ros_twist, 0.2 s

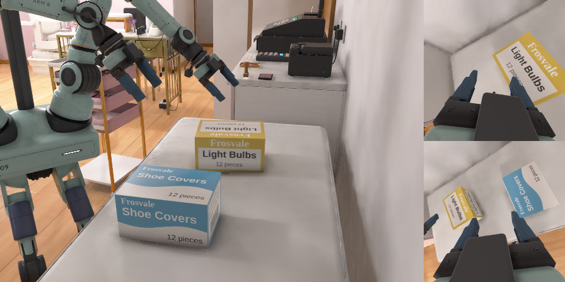R 335 241 314, 38 46 -81, 54 -82 -21, 74. L 201 590 226, 46 50 -73, 26 -87 -42, 74. Camera 1262 -156 583, -78 50 -39, 54 84 -1

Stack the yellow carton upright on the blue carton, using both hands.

right_twist: {linear: {x: 0.028, y: 0.147, z: -0.119}, angular: {x: 0.30, y: -0.43, z: 0.40}}
right_gripper: {position: 0.074}
left_twist: {linear: {x: -0.081, y: -0.002, z: -0.036}, angular: {x: -0.49, y: -0.28, z: 0.45}}
left_gripper: {position: 0.074}
